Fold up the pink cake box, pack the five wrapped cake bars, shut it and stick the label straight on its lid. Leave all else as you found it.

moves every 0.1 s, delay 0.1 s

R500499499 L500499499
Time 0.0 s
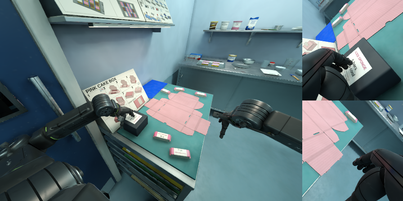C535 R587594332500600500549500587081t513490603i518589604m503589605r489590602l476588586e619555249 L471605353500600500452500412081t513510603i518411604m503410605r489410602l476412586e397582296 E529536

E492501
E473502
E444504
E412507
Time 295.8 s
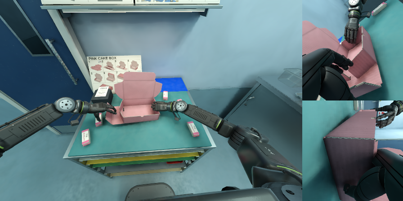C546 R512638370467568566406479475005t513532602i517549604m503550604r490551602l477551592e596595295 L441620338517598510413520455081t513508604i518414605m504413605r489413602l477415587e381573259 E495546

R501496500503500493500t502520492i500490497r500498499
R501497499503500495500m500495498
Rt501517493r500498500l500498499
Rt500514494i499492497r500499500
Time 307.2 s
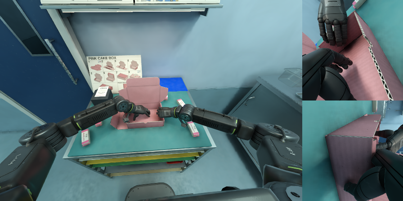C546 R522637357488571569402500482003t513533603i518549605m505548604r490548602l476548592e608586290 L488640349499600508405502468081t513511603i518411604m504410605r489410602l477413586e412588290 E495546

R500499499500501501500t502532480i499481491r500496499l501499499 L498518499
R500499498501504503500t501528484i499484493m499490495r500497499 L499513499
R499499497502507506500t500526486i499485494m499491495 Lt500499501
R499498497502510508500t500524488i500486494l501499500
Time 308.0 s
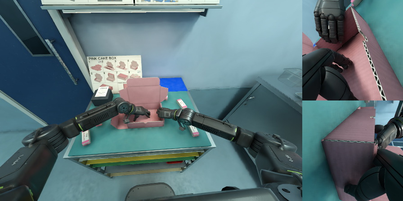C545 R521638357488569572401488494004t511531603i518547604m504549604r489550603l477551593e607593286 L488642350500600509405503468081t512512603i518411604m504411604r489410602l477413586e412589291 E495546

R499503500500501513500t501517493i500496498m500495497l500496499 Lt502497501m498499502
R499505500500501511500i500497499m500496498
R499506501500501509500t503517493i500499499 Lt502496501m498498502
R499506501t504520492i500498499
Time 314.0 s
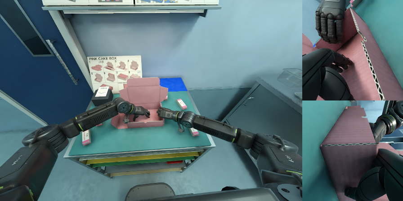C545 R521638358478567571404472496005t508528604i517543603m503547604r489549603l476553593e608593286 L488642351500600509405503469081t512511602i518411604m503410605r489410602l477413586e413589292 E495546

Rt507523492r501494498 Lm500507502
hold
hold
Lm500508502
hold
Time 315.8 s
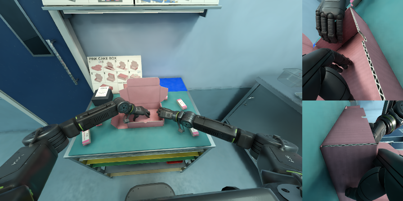C545 R521638358478567571404472497005t507528604i517543603m503547604r489550604l475554593e608593286 L488642351500600509405503469081t512511602i518411604m503410605r489410602l477413586e413589292 E495546

hold
hold
hold
hold
Lm500510502
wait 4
R500512501
R500513501 Lm501510502
R500514501
R500515501
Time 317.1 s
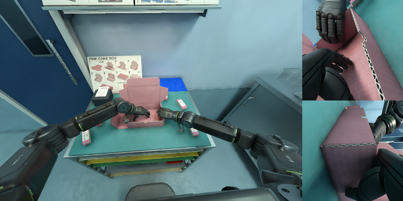C545 R521638358478567571404471497005t507528604i517543603m503547604r489550604l475554593e608593286 L488642351500600509405503469081t512511602i518411604m503410605r489410602l477413586e412589292 E495546

Rt508522492
R500515502
hold
hold
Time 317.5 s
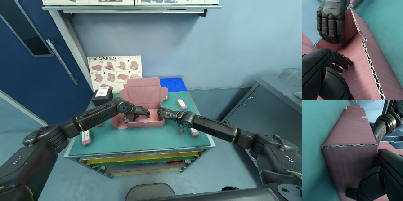C545 R521639358478568570404472497004t506528604i517543603m503547604r489550604l475554593e608593286 L488642351500600509405503469081t512511602i518411604m503410605r489410602l477413586e413589292 E495546

hold
Lm501511502
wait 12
Lm501512501
hold
hold
hold
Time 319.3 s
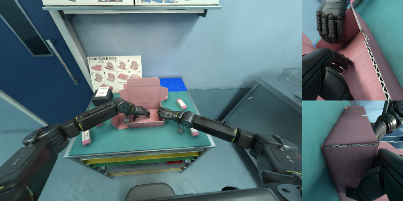C545 R521639358478568570404472497004t506528604i517543603m503547604r489550604l475554593e608593286 L488642351499600509405502469081t512511602i518411604m503410605r489410602l477413586e413589292 E495546

Lm502512502
hold
hold
hold
hold
hold
Lm501513503
hold
hold
hold
hold
Lm502513502
hold
hold
hold
hold
hold
hold
hold
hold
Lm501513502
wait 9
Lm501514501
hold
hold
hold
Lm502513502
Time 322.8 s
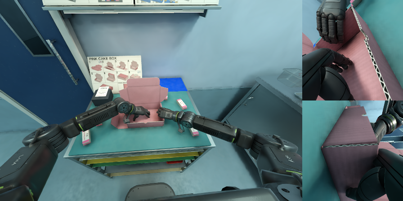C545 R521639358478568570404472497004t506528604i517543603m503547604r489550604l475554593e608593286 L488642351500600509405503468081t512511602i518411604m503411605r489410602l477413586e413589292 E495546

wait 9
Lm501512503
hold
hold
hold
hold
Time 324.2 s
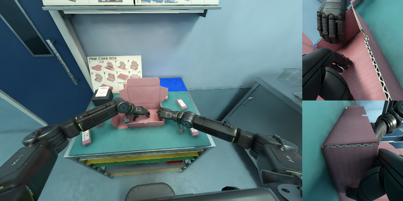C545 R521639358478568570404472497004t506528604i517543603m503547604r489550604l475554593e608593286 L488642351500600510405503468081t512511602i518411604m503411606r489410602l477413586e413589292 E495546

hold
hold
Lm501512502
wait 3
Lm501511501
hold
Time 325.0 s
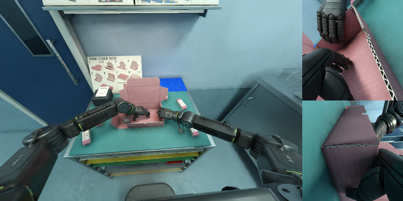C545 R521639358478568570404472497004t506528604i517543603m503547604r489550604l475554593e608593286 L488642351500600510405503469081t512511602i518411604m503411606r489410602l477413586e413589292 E495546

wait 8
Lm501511502
hold
hold
hold
hold
hold
Lm502511503
hold
hold
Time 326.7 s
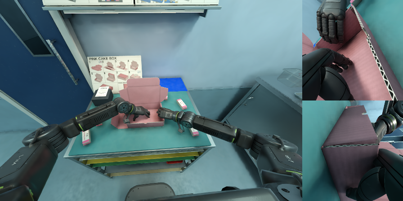C545 R521639358478568570404472497004t506528603i517543603m503547604r489550604l475554593e608593286 L488642351500600509405503469081t512511602i518411604m503411605r489410602l477413586e413589292 E495546

Lm501510502
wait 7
Rt505511497i500498499m500499499r500497499l501497499 Lm501510501
R500515502t499500500i500499500m500499500r500499500l500500501
Rt501500500i500501500m500501500r501500500l499500500
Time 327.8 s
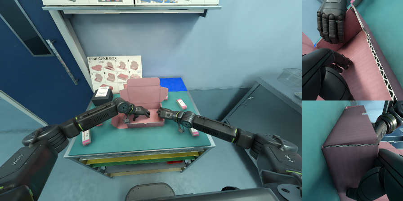C545 R521639358478568570404472497005t505528603i517544603m503547604r489550604l475554593e608593286 L488642351500600509405503468081t512511602i518411604m503411605r489410602l477413586e413589292 E495546

R500514502t501501500i500500499m500500501r501500500l500499500
Ri500500499m500501500l500500499
Ri500500501m500499500r499500500
Ri500500501l500499500
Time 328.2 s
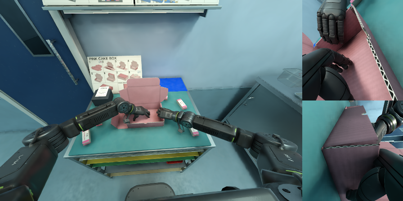C545 R520639358477568569404471497008t504526604i517544602m503548604r490550604l475555593e608592287 L488642351500600509405503468081t512511602i518411604m503411605r489410602l477413586e413589292 E495546

Rt509504500i500507502m500502501r500499498l502495499
Rt509508499i500505501m500501501r501495498l502492499
Rt508511498i500502500l502495499
Rm500499500r500498499 Lm501509502
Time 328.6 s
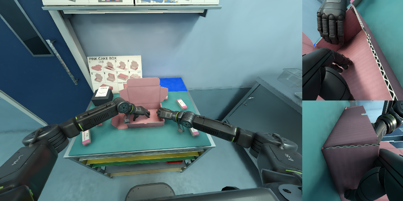C545 R520639358477569569404471497010t507525604i517548604m503548605r489549603l476553593e608592287 L488642351500600509405503468081t512511602i518411604m504410605r489410602l477413586e413589292 E495546

Rt507512497r500497499l501495499
Ri500499500
Rr501497499
Lm501509503
Rt506511498
hold
Rt506510498i500501500r500498499
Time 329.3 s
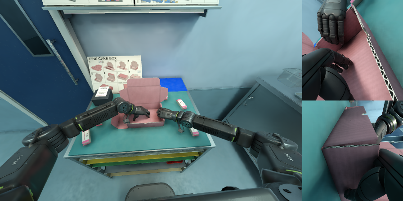C545 R520639358477569569404471497009t507525604i517547604m503548605r490549603l476553593e608592287 L488642351500600509405503468081t512511602i518411604m504410606r489410602l477413586e413589292 E495546

Rt506509498m500501500
Rt506508499i500502501
Lm500509502
hold
Lm500509501
Rt506507499
Rt506506499i500501500
Rt506505499m500501500r500499499
hold
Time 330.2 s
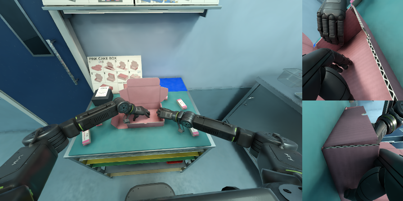C545 R520639358477568569404471497012t507525605i517550605m503549605r489549603l476552593e608592287 L488642351500600509405503469081t512511602i518411604m503410605r489410602l477413586e413589292 E495546

Rt506506499
Rt505510498i500498499m500499500
Rt506514497i500496499m500498500
hold
Rm500499499
Rt505512497i500501500
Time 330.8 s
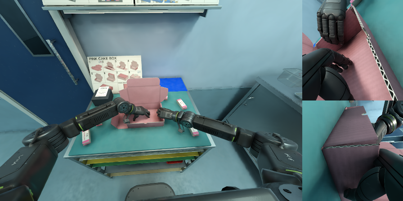C545 R520639358477569569404471497009t508525605i517546604m503547605r489549602l476553593e608592287 L488642351500600509405502469081t512511602i518411604m503410605r489410602l477413586e413589292 E495546

Rt505509498m500501500
Rt505508499i500502501r500499500
Ri500502501 Lm501509502
Rt505508498i500501500
hold
Rt505506499i500501500
Rt505508498 Lm500508503
Rt505512498i500498500m500499500r500498499
Rt505513497
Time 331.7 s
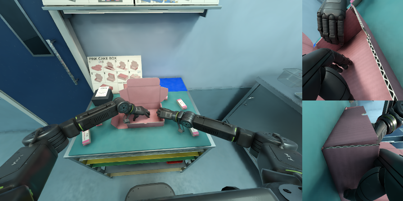C545 R520639358477569569404471497012t508525605i517549605m503548604r489549603l476552593e608592287 L488642351500600509405503469081t512511602i518411604m503410605r489410602l477413586e413589292 E495546

hold
Rt505511498
Rt505509498i500501500m500501500
Rt505507498i500502500r500499500
Rt505506499 Lm501508501
Ri500502500m500501500
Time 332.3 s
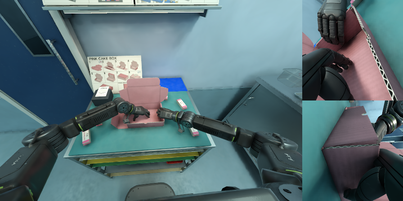C545 R520639358477569569404471497011t508525605i517548604m503548604r489549602l476552593e608592287 L488642351500600510405503469081t512511602i518411604m503410606r489410602l477413586e413589292 E495546

Rt505510498i500499500r501498499
Rt505513497i500498500m500499500
Rt505515496i500497499 Lm500508502
Rt505514496
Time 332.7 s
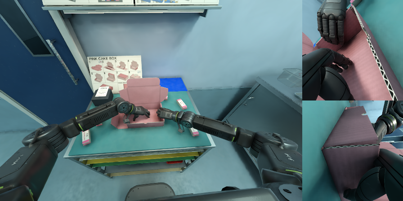C545 R520639358477569569404471497010t508525605i517548604m503548604r490549602l476552593e608592287 L488642351500600509405503469081t512511602i518411604m504410605r489410602l477413586e413589292 E495546

Rt505512497
Rt505511498i500501501
hold
Rt505510498r500499500
Rt505509498i500501500m500501500
Rt505507498i500502500
hold
Rt505506499i500502500
Rt505510498i500499500r500498499
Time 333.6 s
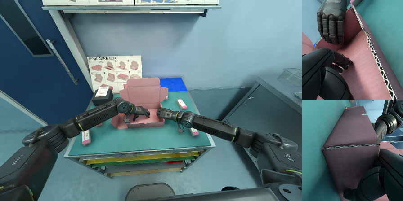C545 R520639358477569569404471497012t508524605i517549605m503548604r490549603l476552593e608592287 L488642351500600509405503469081t512511602i518411604m503410605r489410602l477413586e413589292 E495546

Rt505515497i500497499m500499500
Rt505517495i500495498m500498499l501495499
Rt505516496i500497499
Rt505514496
Rt505512497i500501501m500500501
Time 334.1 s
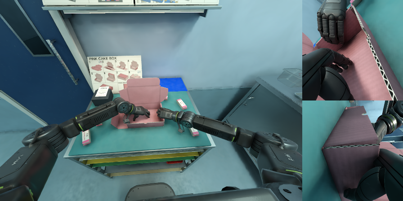C545 R520639358477569569404471497008t508525605i517545603m503547604r490549602l476553593e608592287 L488642351500600509405503469081t512511602i518411604m503410605r489410602l477413586e413589292 E495546

Ri500502501m500501501
Rt505510498
Rt505509498i500502500m500501500
Rt505507498i500502500m500501500r500499500
Rt505506499i500503501m500501500
Rt505508498i500501500
Rt505512498i500498500m500499500r500498499
Rt505515496i500497499
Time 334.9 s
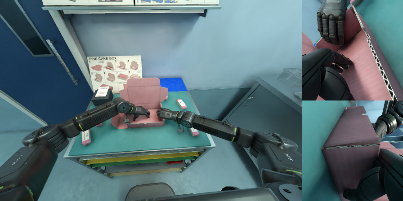C545 R520639358477569569404471497012t508524605i517549604m503549605r489549603l476552593e608592287 L488642351500600509405503469081t512511602i518411604m503410605r489410602l477413586e413589292 E495546

Rt505515496i500497499r500498499
R501510502t505511497i500501500m500501500r500500499l501497499 Lm501508502
R501505502t504506499i500503501m500503500r500502500l501500499
R501499502t504496500i500511502m500510501r500504499l500505499
R501492503503500500500t504489500i500516501m500514501r499515500l500510499
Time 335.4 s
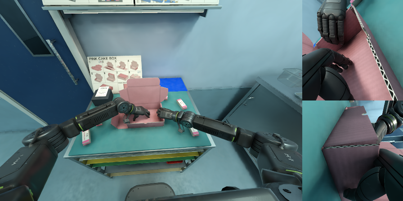C545 R520639358477569569404471497011t509525605i517548604m503549605r489550602l476553593e608592287 L488642351500600509405503469081t512511602i518411604m504410605r489410602l477413586e413589292 E495546

R499484503497499494500t504488499m500512500r500514500l500510500
R498477504488499485500t502492500m500507500r500509500l501509499 L499509499
R497473503481499478500t500498500l501504500 L499488499m499507502e496491502
R497472502477499475500 L499461498e492480506
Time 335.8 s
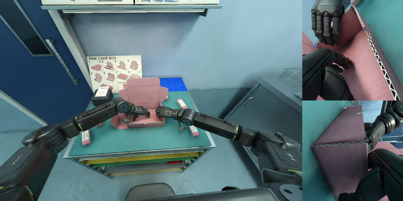C545 R520634358483574565402480498037t513514604i517563605m503563605r489564602l477565592e608587290 L487642351500600509405503469081t513511602i518411604m504411605r489410602l477413586e412589291 E495546

R499472501476500481500 L496435498t502497501m499507502e487470507
R499472499475501488500 L492420495500500499500t498499501i500503501m500500499r500503500l500501501e483465505
R500473498475502495500 L473428492500501497500t497501501m500497498
R499474499475502498500t500499500i500502500m500502500r500502500l500502500 L452444490499502494500
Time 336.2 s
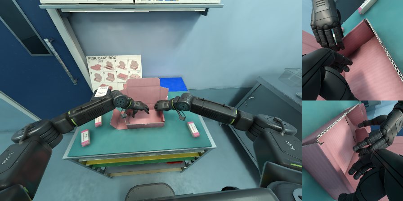C546 R521627357499589546400498500037t513514605i517564605m503563605r489564602l477566592e605580296 L487627349500600508405502468080t515507603i518412604m503417607r489411602l477413586e409582291 E495546

R493467499480503500500t500493500i500507500m500508500r500508500l500508500 L432466488499502492500m500497499
R484459496485504501500t500487500i500513500m500513500r500513500l500511499 L420483487499503490500
R468464490487506502500t500483500i500516500m500516500r501515500l500512497 L414495486499503489500
R454479484487509502500t500482499i500517499m500517500r501514500l500511496 L415502486499503489500
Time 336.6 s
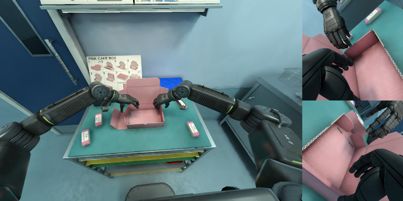C546 R518616356501597523400500504055t513506605i517574605m503573606r489574602l477576591e599574303 L466613346509599508405511471081t513508604i518414605m503414605r489413602l477414587e392576278 E495546

R451502482487510503500t500487499i500512499m500514500r500513500 L433514489499502491500
R456523484489509502500l499507497 L457525493
R471543489493506502500t500497499r500505500l499506497e478520505 L479524497e497505491
R485557494 L492516498
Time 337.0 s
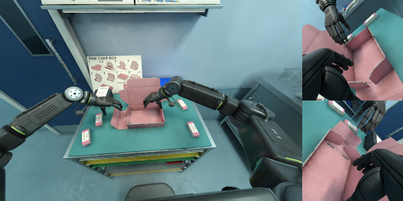C546 R506615352500599510401499513081t513491604i517589604m503589606r489588602l477584588e592576308 L448616343518598507406519473081t513508604i518414605m503414605r489413602l477414587e388577269 E495546

R495556496
R500548497
R501532498500500500500
Ri500501500
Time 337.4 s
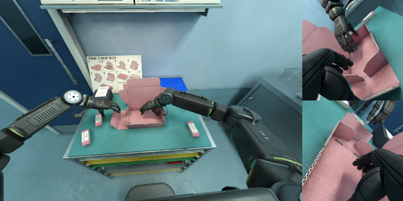C546 R501632350500600507401498516081t513489603i517589604m503590606r490590602l476588586e588583307 L446620343518598506406519473081t513508604i518414605m503414605r489413602l477414587e387577268 E495546

R501507499
hold
hold
hold
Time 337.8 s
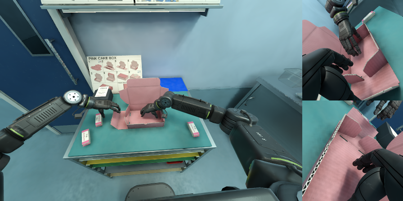C546 R501636350500600507401499516081t512489603i517588604m503590606r490590602l476588586e587585306 L446620343518598506406519473081t513508604i518414605m503414605r489413602l477414587e387577268 E495546

L501499499
hold
hold
L502499500
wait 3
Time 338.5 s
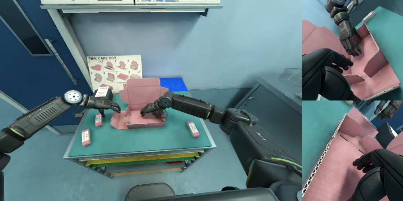C546 R501636350500600507401499516081t512489603i517588605m503590606r490590602l476588586e587585306 L446620343518598506406519473081t513508604i518414605m503414605r489413602l477414587e387577268 E495546

hold
R500510499 L501516499
R500519500500501500500 L501532500
R500524500 L501545500
R501522500 L502547501t500501499i500498499m500498500r500498500l500499499
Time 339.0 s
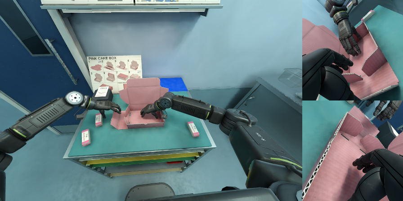C546 R501639350500600507401499516081t512489603i517588605m503590606r490590602l476588586e587586306 L446623343518598506406519473081t513508604i518414605m503414605r489413602l477414587e388579268 E495546

R501515499 L510536501
L519522502t500502499
Rm500499501 L526511503m500499500r500499500
L527506504t500500501i500501500m500501500r500501500l500502501
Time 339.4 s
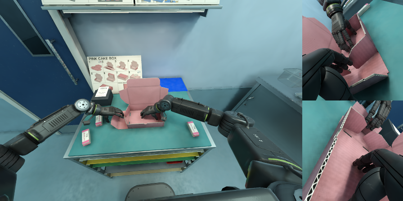C545 R501642351499600508401497517081t511489603i517588604m503590605r490590602l476588586e586588306 L448636344518598506406519473081t513509603i518412604m503412605r489411602l477414586e391585271 E495546

Rt502501501 L523503503t500501500i500499500m500499500r500499500l500500501e507502510
Rt502502501m501500501 L518501502
L511501501t500501500
Rt502502501 Lt500496501i500506501m500503500r500502500
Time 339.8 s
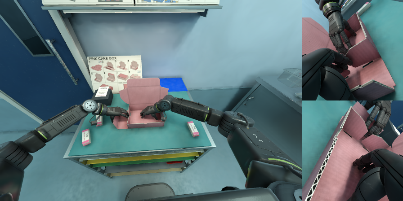C545 R501642351498600508402497517081t512488603i517588605m503590604r490590602l476588586e586588306 L456637345518598506406519473081t513510603i518411604m503411605r489411603l477414587e394586274 E495546

Ri501502499 L499500502m500505500r500504500l500502501
Rt502502501m501499502 L493498503500500499500i500508500m500508500r500506500l500504502
Rt503503501 L488498504m500511500r500510500l500507503
L485498504501500498500i500506500m500512500r500511500
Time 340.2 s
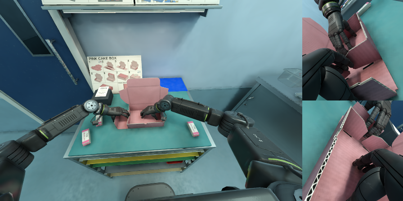C545 R501642351498600508402497517081t512489603i518588605m503590604r490590602l476588586e586588306 L456637346518598507406519473077t513507604i518419606m503416605r489415603l477416588e394586274 E495546

Ri500503499m501499502 L484498504i500509500m500512500r500511500l500506503
Ri500504499 L484498505t500491501i500505500m500501500r500506500l500507502
Rm501499502 L485498505500500499500t501472501i500512500m500503500r500504500l500507502
Rt503504501i500501499 L487498504500500499500t501466498i500514499m500505499r500503500l500506501
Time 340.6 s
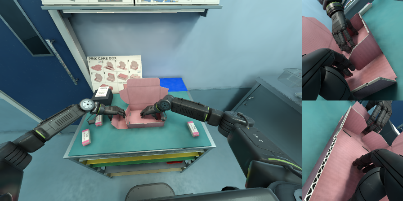C545 R501642351498600508401497517081t512489603i518590604m504590605r490590602l476588586e586588306 L450636347520598507406521473061t513501605i518428605m503428605r489428603l477425591e393586273 E495546

Ri499500500m501499502 L490499503t500503499i500504500m500506500r500504500l500504500
L492499502t499510499i500503500m500505500r500505500l500505500
Ri500501500 L495499502t499507500i500504501m500504501r500505500l500504500
Lt500498499i500505500m500504500r500505500l500505500
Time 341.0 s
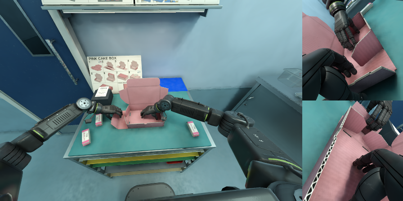C545 R501642352498600508401497517081t513489603i517589604m504590605r490590602l476588586e586588306 L447636348521597507406522473043t513492605i518437605m504434605r489433603l477432592e393586273 E495546

Rt503505501 Lt500496500i500506500m500505500r500506500l500504500
Rm500498502 Lt500495500i500506500m500505500r500506499l500504500
Rt503506502 L500500500t500495500i500505500m500505500r500506499l500505500
Rt503506502 Lt500495500i500506500m500505500r500506500
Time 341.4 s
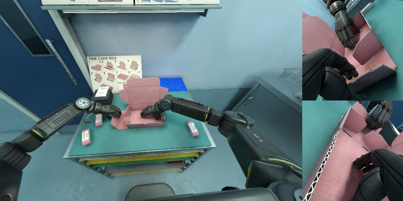C545 R501642352498600508401497517081t513489603i518589604m504591605r490590602l476588586e586588306 L447636348521598507406522473031t513486605i518445606m504440605r489440602l477437592e393586273 E495546

Rt503506501 Lt500495500i500506500m500505500l500505500
Rt503505501m500497502 Lt500495500i500506500m500505500r500505500l500505500
Lt500495500i500506500m500505500r500505500l500505500
Rt503504501 Lt500495500i500506500m500505500r500505500l500506500
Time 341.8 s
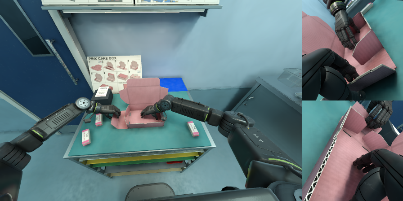C545 R501642352498600508401497517081t512489603i518589604m503591605r490590602l476588586e586588306 L447636348521598507406522473020t513481605i518451606m504445605r489445602l476442592e393586273 E495546

Rm500496501 Lt500495500i500506500m500505500r500505500l500506500
Lt500494500m500505500r500506500l501506500
Lt500494500m500505500r500506500l501506500
Lt500494500m500505500r500506500l500506500
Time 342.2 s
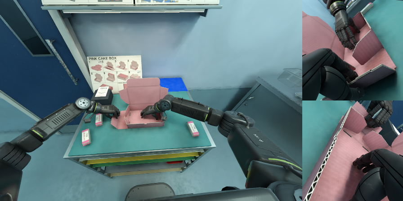C545 R501642351498600508401497517081t512489603i518589604m503591605r490590602l476588586e586588306 L447636348521598507406522473008t513475605i518458605m504452605r489452602l476450592e393586273 E495546

Rm500496502 L500501501t500498500m500505500
Lt501484494i499509496m500503498r501503499l500507500
Lt504469485i498517492m500506496r501506497
Rm501495502 L499501501t506461476i497521488m501508494r501507496l501504499
